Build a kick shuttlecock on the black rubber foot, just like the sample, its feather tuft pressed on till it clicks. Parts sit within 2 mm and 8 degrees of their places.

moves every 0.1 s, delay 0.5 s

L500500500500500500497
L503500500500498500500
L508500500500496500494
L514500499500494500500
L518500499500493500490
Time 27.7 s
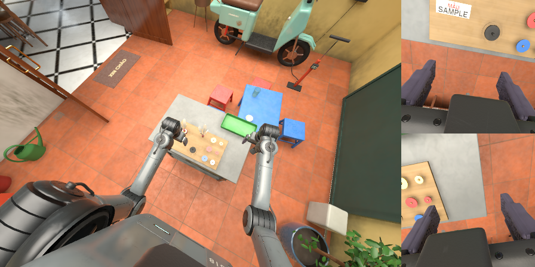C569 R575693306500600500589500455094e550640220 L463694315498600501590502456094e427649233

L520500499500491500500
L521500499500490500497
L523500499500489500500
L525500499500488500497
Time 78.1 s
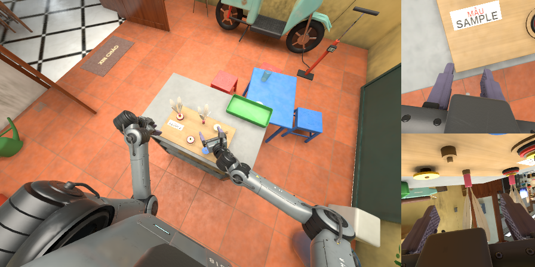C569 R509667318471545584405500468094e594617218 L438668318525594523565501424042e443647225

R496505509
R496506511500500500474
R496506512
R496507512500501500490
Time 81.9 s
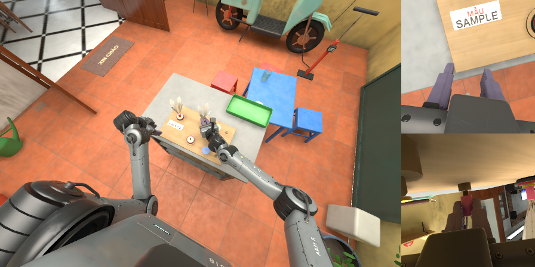C569 R501677341471546584405499468015e576620232 L437668318525594523565501424042e443647225

R490496487
R489498485
R490499484
R490500485
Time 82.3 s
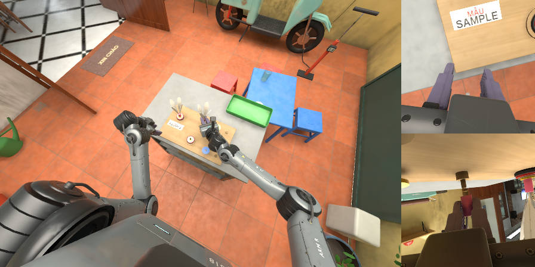C569 R501672340472546584405499468015e578619232 L437668318525594523565501424042e443647225

R490500486
R489500486
R489499485
R490500486
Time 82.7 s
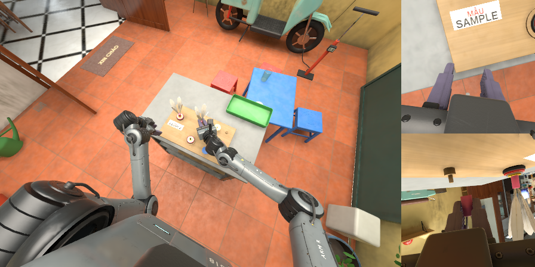C569 R497670334471546584405499468015e579619230 L437668318525594523565501424042e443647225

R490500486
R490500486
R490500486
R491501487
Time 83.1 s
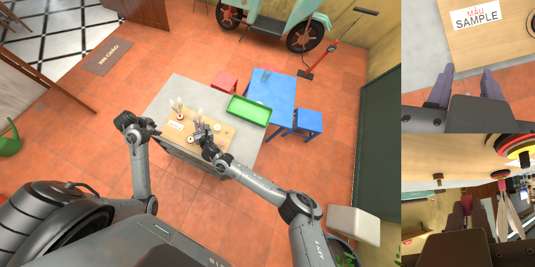C569 R492670327471546584405499468015e579621229 L437668318525594523565501424042e443647225

R491500487
R492500488
R493501490
R493501492
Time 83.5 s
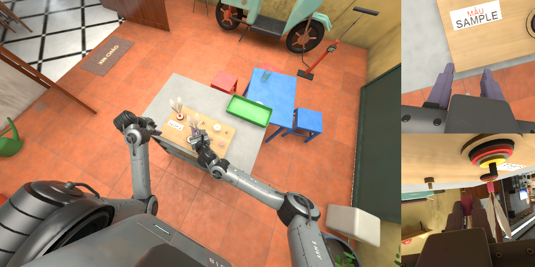C569 R488670321471546584405499468015e578622227 L437668318525594523565501424042e443647225

R495503494
R497505496
R499505499
R500504500
